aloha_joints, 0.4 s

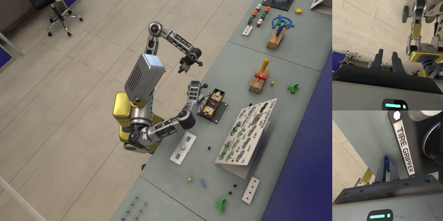R joints 110 -11 -111 80 -65 71 34, 374 126 14, 0 0 -100, 76 -65 0, 12. L joints -20 134 21 114 -43 100 18, 273 319 144, -51 13 -85, -25 -97 0, 26. Torso joints 302. Base. Camera 375 -619 1316, -14 46 -88, 99 5 -13
[-0.354, 2.338, 0.369, 1.993, -0.755, 1.750, 0.318, 0.23, 1.921, -0.200, -1.929, 1.388, -1.133, 1.238, 0.587, 0.11, 0.302, 0.000, 0.000, 0.000]

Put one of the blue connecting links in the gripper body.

[-0.354, 2.338, 0.369, 1.993, -0.754, 1.750, 0.318, 0.23, 1.973, -0.173, -1.880, 1.375, -1.092, 1.302, 0.574, 0.00, 0.303, 0.000, 0.000, 0.000]
